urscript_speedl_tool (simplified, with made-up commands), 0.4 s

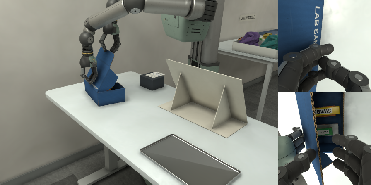R -164 331 1424, -12 99 -7, 88 14 45, 26, tips 0 -23 145, 23 21 147, 0 21 147, -23 21 147. L -268 492 1340, 0 100 0, -88 0 -48, 0, tips 0 -1 142, 23 4 143, 0 -11 149, -23 2 143. Base. Camera 1361, 1 38 92, 100 -2 0

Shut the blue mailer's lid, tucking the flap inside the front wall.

right: speedl(in_tool([0.001, -0.001, 0.003, 0.00, 0.00, 0.00]), a=5)
right: rq_move(202)
right: set_thumb([0.000, 0.000, 0.000])
right: set_index([0.000, 0.000, 0.000])
right: set_middle([0.000, 0.000, 0.000])
right: set_ring([0.000, 0.000, 0.000])
left: speedl(in_tool([0.001, 0.000, 0.000, 0.00, 0.00, 0.00]), a=5)
left: rq_move(255)
left: set_thumb([0.000, 0.000, 0.000])
left: set_index([0.000, 0.000, 0.000])
left: set_middle([0.000, 0.000, 0.000])
left: set_ring([0.000, 0.000, 0.000])
set_base([0.000, 0.000, 0.000])
